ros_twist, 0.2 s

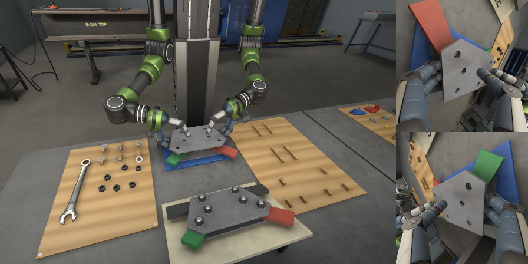R 416 -214 76, 23 65 -72, -24 -68 -69, 55, tips 0 -37 146, 12 36 147, -12 36 147. L 417 -73 76, 20 -63 -75, 21 -72 66, 55, tips 0 37 146, 12 -36 146, -12 -36 147. Base. Camera 927 -317 537, -73 25 -63, 29 96 4

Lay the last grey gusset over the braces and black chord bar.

right_twist: {linear: {x: -0.001, y: 0.001, z: -0.016}, angular: {x: 0.00, y: 0.00, z: 0.00}}
right_gripper: {position: 0.052}
right_thumb: {thumb_x: 0.000, thumb_y: 0.000, thumb_z: 0.000}
right_index: {index_x: 0.000, index_y: 0.005, index_z: 0.000}
right_middle: {middle_x: 0.000, middle_y: 0.000, middle_z: 0.000}
left_twist: {linear: {x: 0.000, y: -0.001, z: -0.012}, angular: {x: 0.00, y: 0.00, z: 0.00}}
left_gripper: {position: 0.051}
left_thumb: {thumb_x: 0.000, thumb_y: 0.000, thumb_z: 0.000}
left_index: {index_x: 0.000, index_y: 0.000, index_z: 0.000}
left_middle: {middle_x: 0.000, middle_y: 0.000, middle_z: 0.000}
cmd_vel: {linear: {x: 0.000, y: 0.000}, angular: {z: 0.00}}
